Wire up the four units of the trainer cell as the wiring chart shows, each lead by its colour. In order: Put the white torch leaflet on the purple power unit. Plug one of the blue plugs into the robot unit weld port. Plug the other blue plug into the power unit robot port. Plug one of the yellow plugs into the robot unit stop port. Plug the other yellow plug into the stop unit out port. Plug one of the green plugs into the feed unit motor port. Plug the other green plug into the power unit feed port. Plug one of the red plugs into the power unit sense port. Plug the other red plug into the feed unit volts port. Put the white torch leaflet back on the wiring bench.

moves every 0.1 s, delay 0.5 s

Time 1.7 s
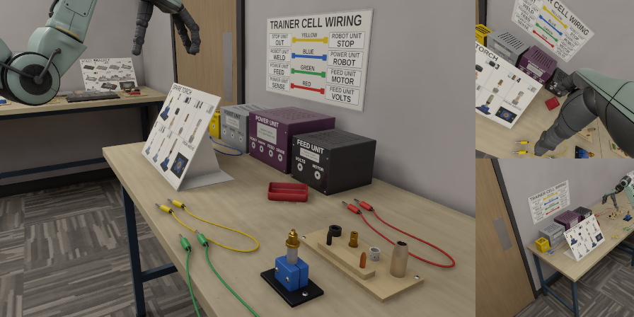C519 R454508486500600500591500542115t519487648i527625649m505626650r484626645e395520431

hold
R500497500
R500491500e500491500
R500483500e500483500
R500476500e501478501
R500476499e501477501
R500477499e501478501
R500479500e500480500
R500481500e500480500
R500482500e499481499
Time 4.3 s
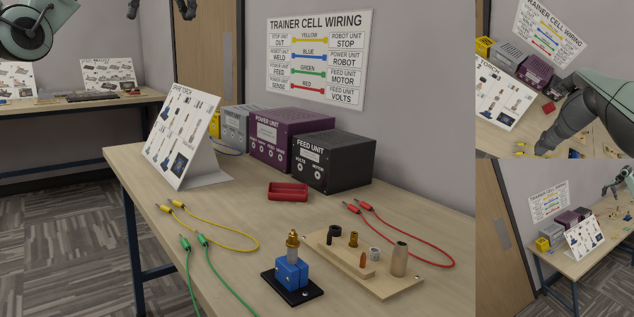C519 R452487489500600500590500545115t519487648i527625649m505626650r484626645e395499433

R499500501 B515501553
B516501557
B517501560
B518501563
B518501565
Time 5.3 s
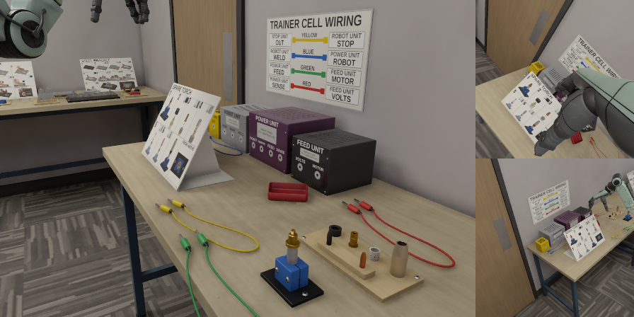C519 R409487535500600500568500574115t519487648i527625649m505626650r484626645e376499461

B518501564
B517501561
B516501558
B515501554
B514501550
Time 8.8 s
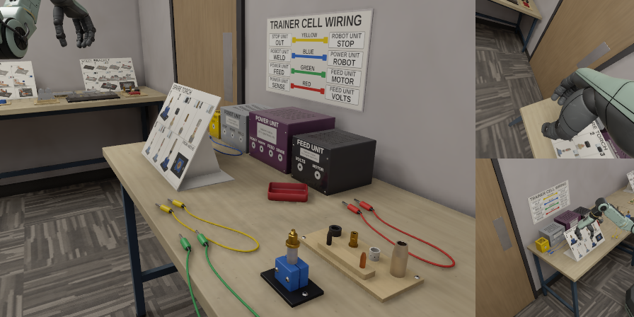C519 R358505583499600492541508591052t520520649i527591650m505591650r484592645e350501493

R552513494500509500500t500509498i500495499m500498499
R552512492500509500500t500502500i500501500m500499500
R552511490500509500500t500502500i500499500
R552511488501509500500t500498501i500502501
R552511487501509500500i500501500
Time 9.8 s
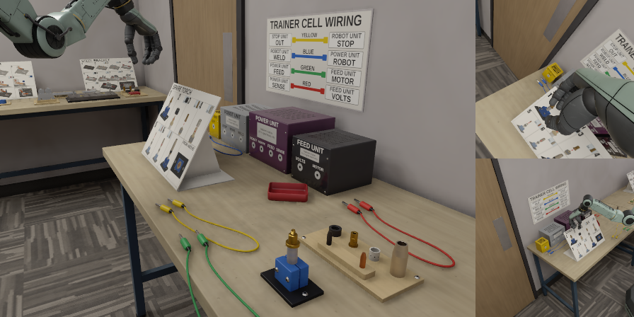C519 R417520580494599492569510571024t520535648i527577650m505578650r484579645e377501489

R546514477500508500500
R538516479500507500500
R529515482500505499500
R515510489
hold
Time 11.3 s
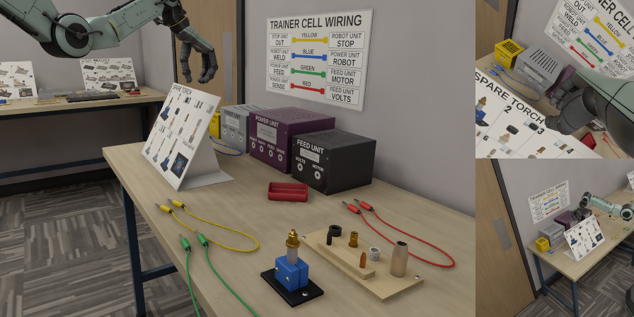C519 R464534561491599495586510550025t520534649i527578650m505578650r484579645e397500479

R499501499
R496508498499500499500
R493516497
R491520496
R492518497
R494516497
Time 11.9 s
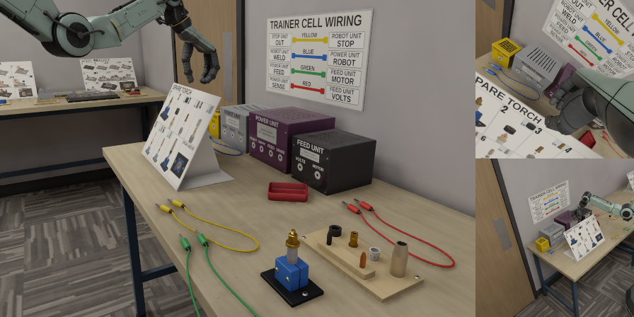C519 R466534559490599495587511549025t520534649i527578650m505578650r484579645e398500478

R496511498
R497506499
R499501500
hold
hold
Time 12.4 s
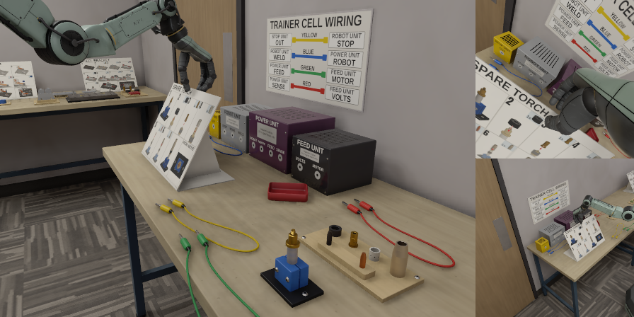C519 R462543558491599494587511549025t520534649i527578650m505578650r484579645e394505475

R500499500501499500500t500504500i500497500m500497500r500496500
Rt500505500i500496500m500495500r500495500
Rt500505500i500496500r500495500
Rt500505500i500496500m500495500r500495500
Rt500504500i500496500m500495500r500495500
R500501500t500504500i500495500m500495500r500495500
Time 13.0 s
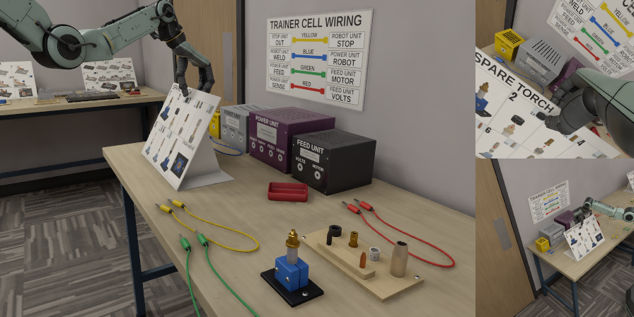C519 R461545557491599494587511549025t520534649i527578650m505578650r484579645e393506474

Rt500505500i500495500m500495500r500495500
Ri500495500m500495500r500495500
Rt500499500i500495500m500495500r500495500
R499499500i500495500m500495500r500496500
R495497498t500506498i500498499m500499499r500499499
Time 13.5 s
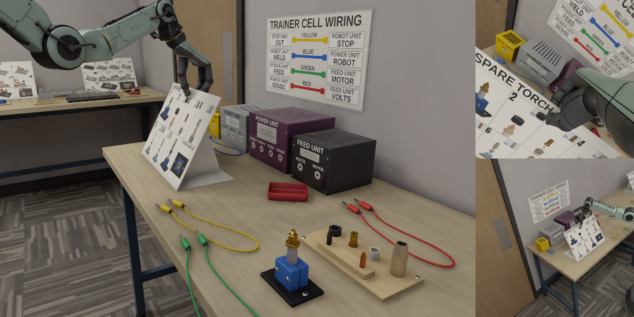C519 R461545557491599495586510550011t520541649i527572650m505571650r484571646e393507474

R489494494500499500500t501519494i500493497m500498498r500497499
R478489489500497500500t503529489i499488494m500495496r500497499
R469484485500496500500t503529488i499485493m500492496r501496498
R468482483500496500500m501492496r501495498
R473480485500497500500t503526489i500484493
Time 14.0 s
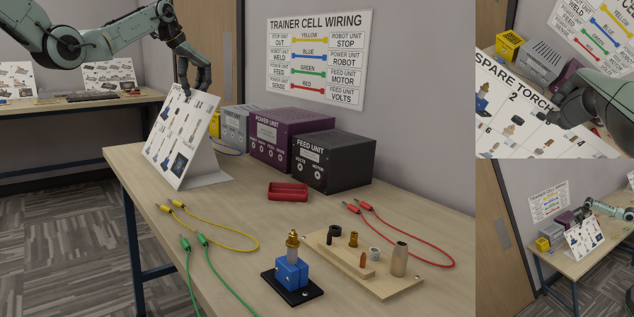C519 R461545557491599495586510550003t520542649i527564650m505563650r484564646e393507474

R488468494500498499500r500498499
R504455503501499499500
R515450509501500498500
R521451511501500498500
R524452512501500498500
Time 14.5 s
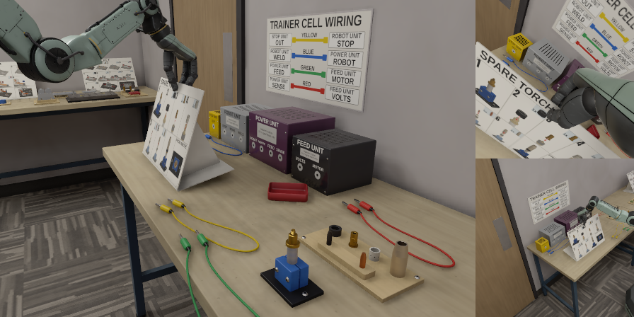C519 R447538550492600495583509555000t520548648i527564649m505563649r484562645e385515468

R525453513502500497500
R527455513502500497500
R529457513502500498500
R532462509501500498500
R534467501501499498500
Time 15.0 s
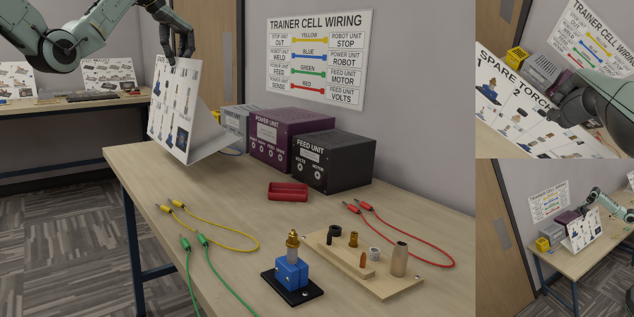C519 R451517552495600497583505556000t521547648i528564649m506563649r484562645e391507475

R530478481501498499500
R525488461501497499500
R520495450501497500500
R517497447500497500500
R515499448500496500500
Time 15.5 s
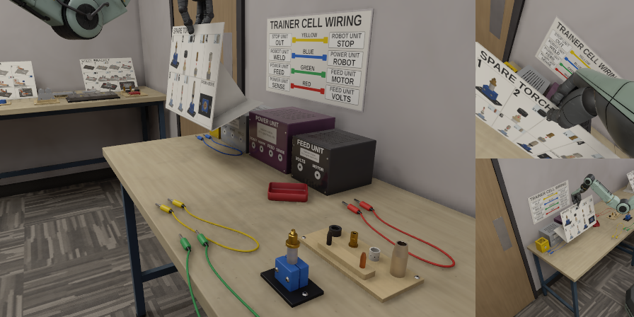C519 R467493559499600499583501556000t521547648i528564649m506563649r484562644e403488485

R514500450500496500500
R515500450499497500500
R515499449499497501500
R515500448500496501500
R515499448500496500500
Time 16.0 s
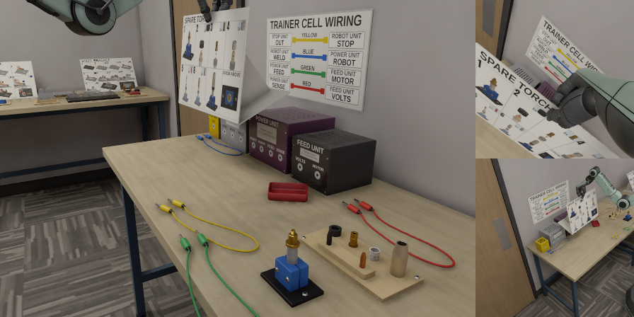C519 R482487537500600500579500561000t521547648i528564649m506563649r484562644e415490471

R515499448500497500500
R514499450499497501500
R512499456499497501500
R510499464500498500500
R506500479
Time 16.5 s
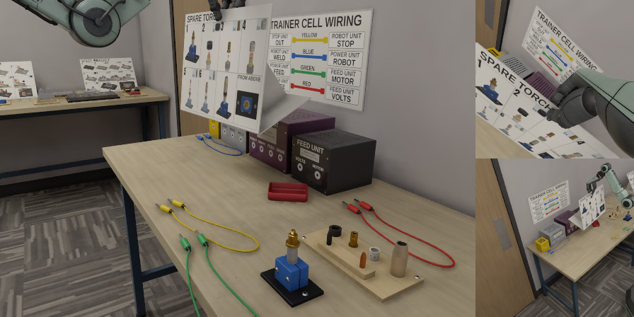C519 R490487511500600500575500566000t521547648i528564649m506563649r484562644e421494458

hold
hold
hold
hold
R500498499
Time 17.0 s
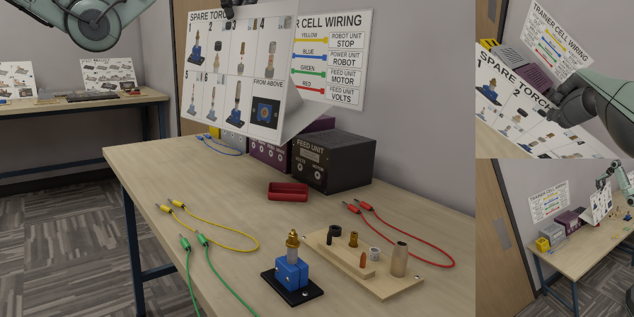C519 R498487485500600500571500570000t521547648i528564649m506563649r484562644e428496442

R500497498t501527488i498484493m500494497
hold
hold
hold
B502500499
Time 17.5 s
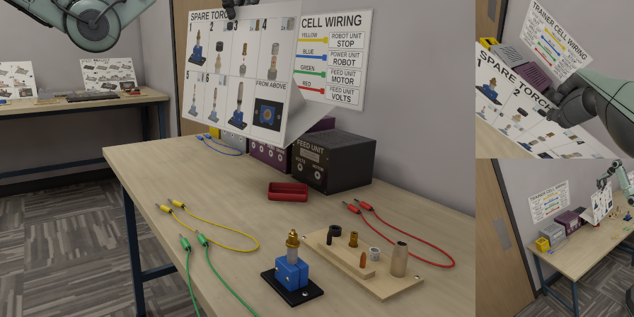C519 R498487485500600500571500570000t521547648i528564649m506563649r484562644e428496442

B508500497
B516500494
B525500491
B532500488
B540499486
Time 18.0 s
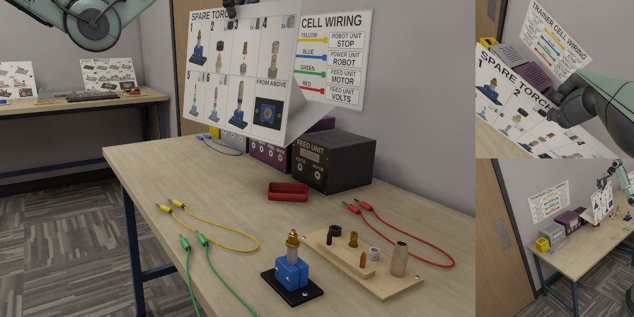C519 R498487484500600500571500570000t520548648i528564649m505563649r484562644e428495442

B546499483
B551499483
B555499482
B558499481
B560499480
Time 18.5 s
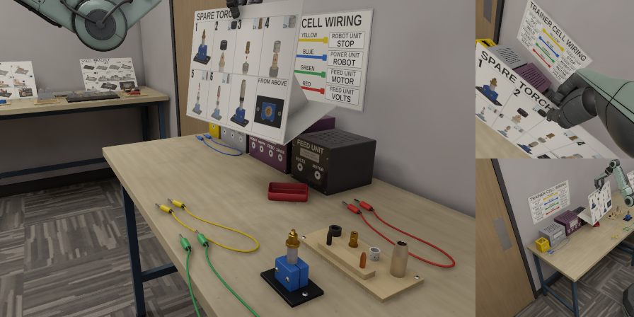C519 R502487493500600500573500568000t520548648i528564649m505563649r484562644e431495454

R500499500 B560499479
B559499479
B558499480
B555499481
R499499500 B551499482
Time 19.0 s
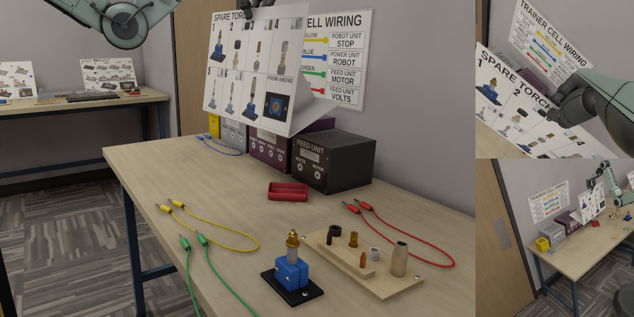C519 R511487511500600500578500562000t520548648i528564649m505563649r484562644e438495479

B546499485
B540499487
B532499490
B524500493
B516500496
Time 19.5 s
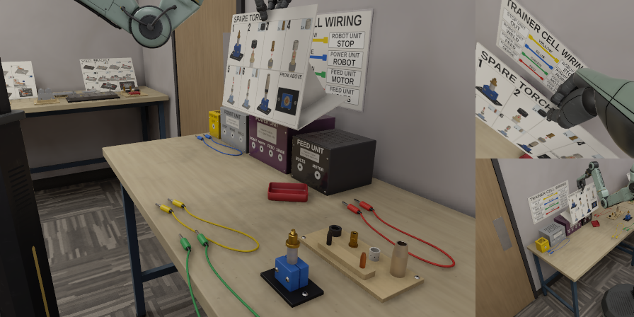C519 R523487530500600500583500556000t520548648i528564649m505563649r484562644e447495503

B508500497
hold
hold
hold
hold
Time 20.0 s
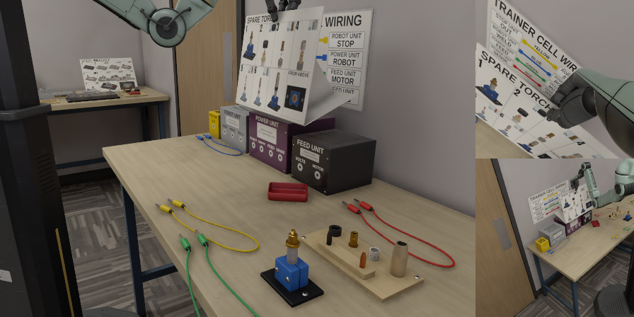C519 R530487541500600500585500553000t520548648i528564649m505563649r484562644e452495514

hold
hold
hold
hold
R494498511500498500500
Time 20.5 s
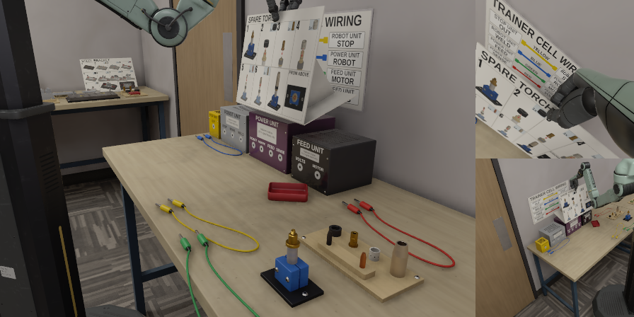C519 R531487541500600500585500552000t520548648i528564649m505563649r484562644e453495516

R489497524500496500500
R485497533500495500500
R486498536500495500500
R499501532500496500500
R515504525500498500500
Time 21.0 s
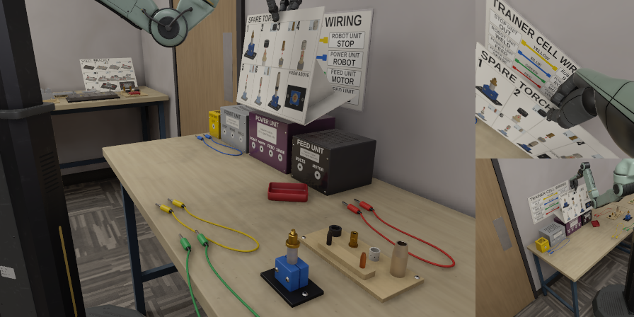C519 R531487542500600500585500553000t520548648i528564649m505563649r484562644e453496517

R522509517500499500500t500526488i499483492r500499500
R522513512
R519513510
R516512509
R519510511501502499500t500527489i497484493r501497499
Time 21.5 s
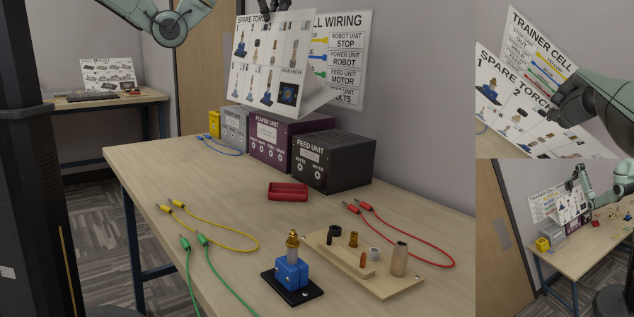C519 R527487559500600500580500559000t520548648i528564649m505563649r484562645e452494526

R525509514501503499500
R529510516500503499500
R529513515500504499500
R524513513500504499500
R519512511
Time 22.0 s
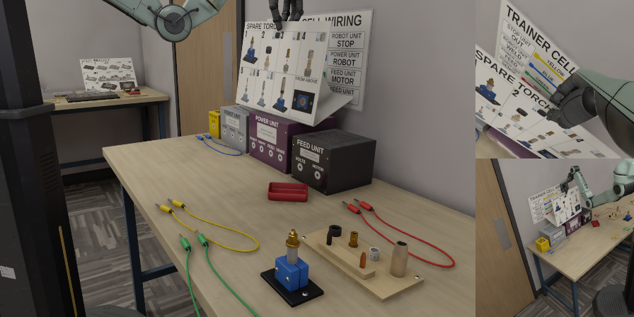C519 R538494566499600500580501560000t520547648i529564649m505563649r484563645e454491528

R513509508501502498500
R509505504t501525489i498481491m501492496r500495498
R505503501
R502501500500501499500
Ri499482492r501493497
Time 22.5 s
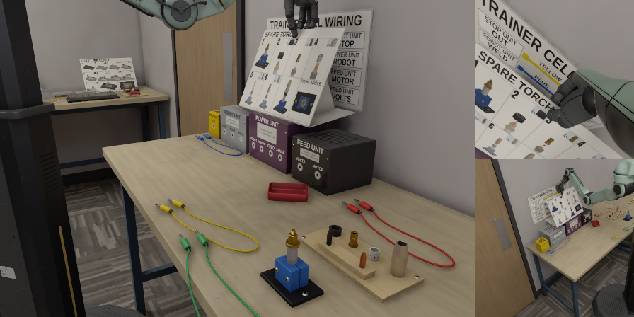C519 R552500575498600499583502555000t520548648i528565650m505564649r484564646e458482533

hold
R499500500501500498500
hold
Rt501513495i501491496m500496498r501497499
R500500500500501500500t500499500i500499500m500499500r500501500
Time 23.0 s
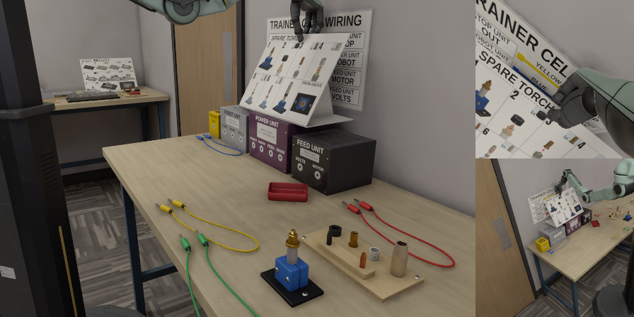C519 R556502576499600500584501554000t520548648i527566650m506565650r483565646e459480534

Ri499500500m500501500
Ri499500500
Rt500499500i500500499m500501499r500501500
Ri500500499
Rt500495500i500504500m500505500r500505500
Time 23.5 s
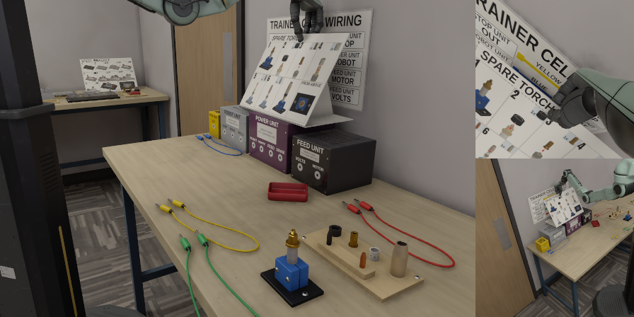C519 R556502576500600500584500554000t520548648i526567650m506565650r484565646e458481534

Rt500490500i501509500m500510500r501508499
Rt500489501i502512500m500511500r501508499
Rt500493501i502507500m500506500r500508499
Ri501501500m499502500
hold
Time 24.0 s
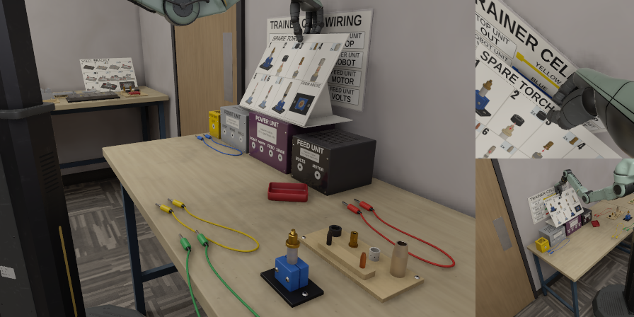C519 R556502576500600500585500553004t519545648i525569650m506567650r483567647e458481534

hold
hold
R500499500
hold
R500491500
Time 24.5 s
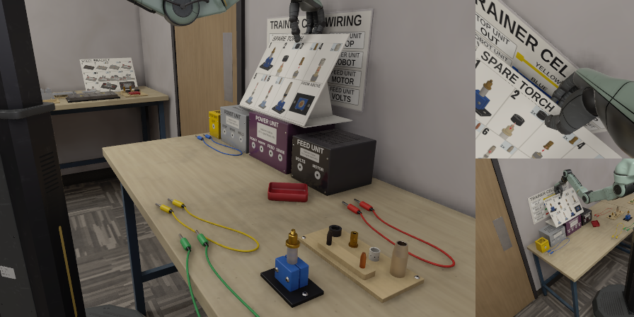C519 R556502576500600500585500553025t519534649i527579650m506578650r484578645e458481534

R500476500
R494469501501500499500
R482474501502500497500
R471486502504501495500
R464500503505501495500
R461512504504501495500
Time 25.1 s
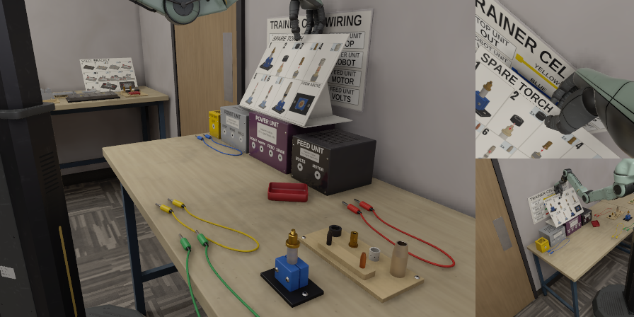C519 R556499576500600500585500553025t519534649i527578650m505578650r484579645e459480534

R460522505504502496500
R458529506504502497500
R457532506504501498500
R456532507504501499500
R456532507503501501500
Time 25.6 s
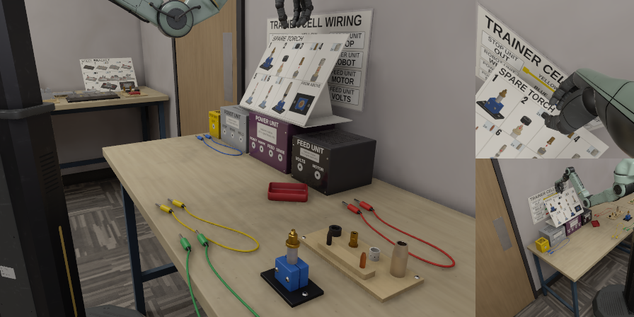C519 R543491577508599507585490552025t519534649i527578650m505578650r484579645e453489534

R457533507503500502500
R459533507502500503500
R459534508502500504500
R460534509502500504500
R461534510501500505500
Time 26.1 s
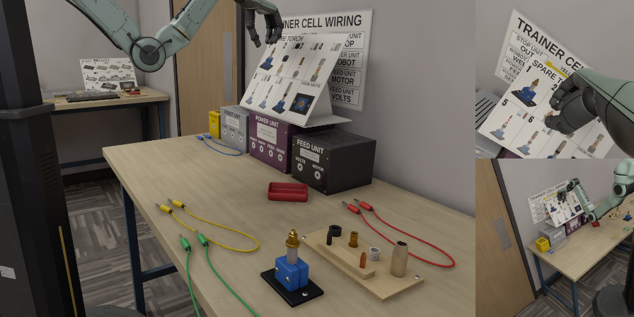C519 R520507581514598514586480547025t519534649i527578650m505578650r484579645e432513531

R463535511500500506500
R466537513500500507500
R468539515500500508500
R471540517500500508500
R474541519499499509500
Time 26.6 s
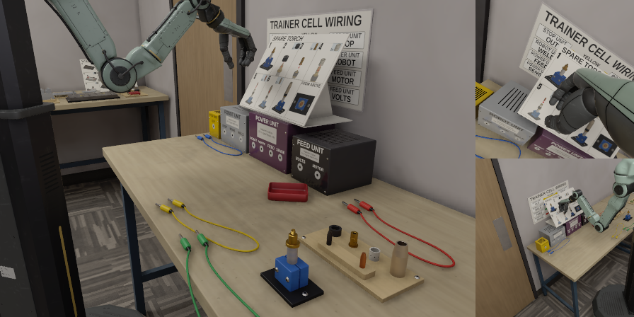C519 R497525585509598518587483546025t519534649i527578650m505578650r484579645e410527527

R477542520498499510500
R481538519498499509500
R484533517499499507500
R490521511500500505500
R496507504500500502500
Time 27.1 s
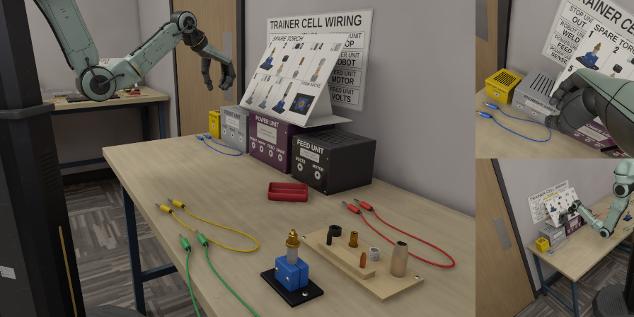C519 R476549594494598517589498546025t519534649i527578650m505578650r484579645e393533523

hold
hold
hold
hold
hold
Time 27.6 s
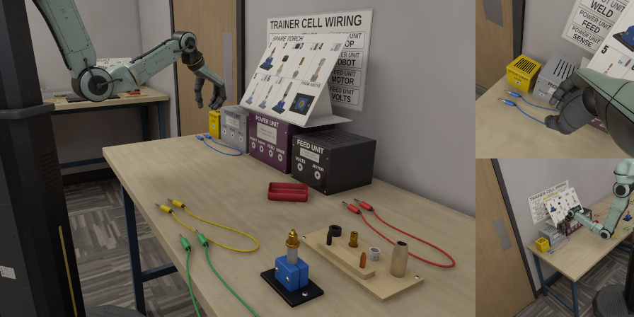C519 R469563601482597514588509547025t519534649i527578650m505578650r484579645e391534524

R501501501
hold
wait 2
Rt500498500i500504501m500498499r500499500
Rt500486502i498517503m501486489r501492496
Rt499469502i495531502m502475468r501477478
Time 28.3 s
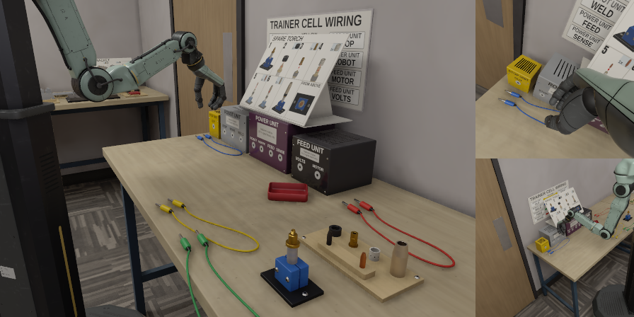C519 R469563601482597514588509547025t519534649i527578650m505578650r484579645e391534524

Rt500463499i494534499m502480456r502470454
Rt501470497i495528496m502492461r503481450
Rt501481496i497516496m501500475r501495462
Rt500491498m501500487r500500484
Rr500500493
Rr500500496
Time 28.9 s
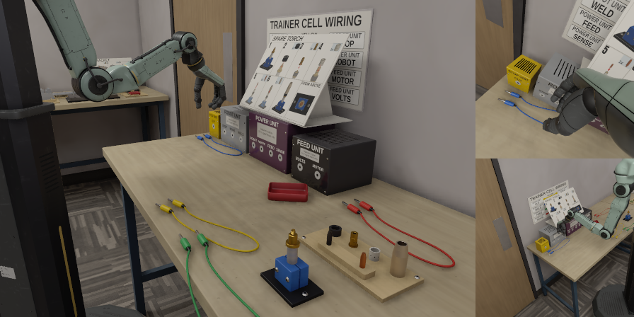C519 R469563601482597514588509547041t519519651i525596653m506561635r484567637e391534524

R498504503t500502501i499498501r500501497
R493515511503500501500t500505501i499494500
R488526519506499502500t500509501i500491500
R484535524508499502500t500511501i500490500
R482540527509499502500t500509500i500491500
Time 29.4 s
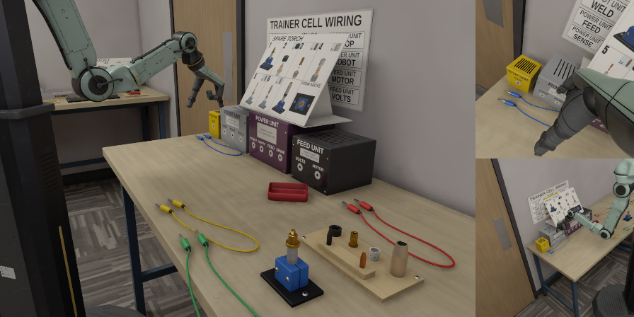C519 R469563601482597514588509547081t519487647i520622650m508553591r486548583e391534524

R481541528510499502500t500506499i500490500
R482539527510500502500t500505499i500495500
R483535524508500502500t500507499i500496499
R487527518506500501500t500503500i500499500
R494514509504500500500t500507500i500490499m500500498r500500499
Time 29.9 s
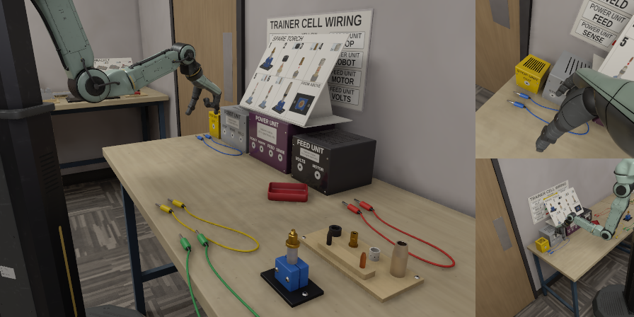C519 R464574609480596521587508549067t519496650i520612650m508553590r486548580e388534523

Rt500502500i500499500m500500499r501500500
Rt500503500r500500501
Rt500508500i500496500m500500499r500500499
R500501502499500500500t500501500i500502500m500500501r499500500
R500504509494500500500
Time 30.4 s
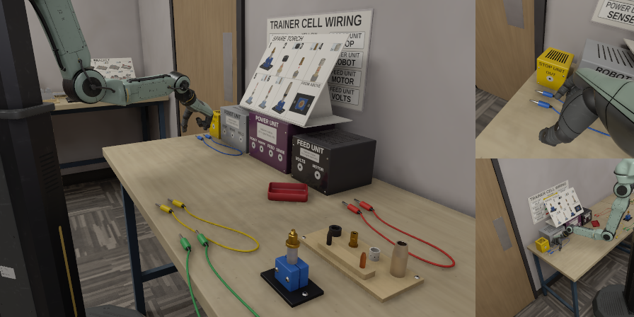C519 R454594624475590535586504551052t520506649i519602650m508553590r486549580e385535523

R500507515490500499500r500500501
R500508517488500499500
R500509515489499499500
R500510508
R499511501499500499500
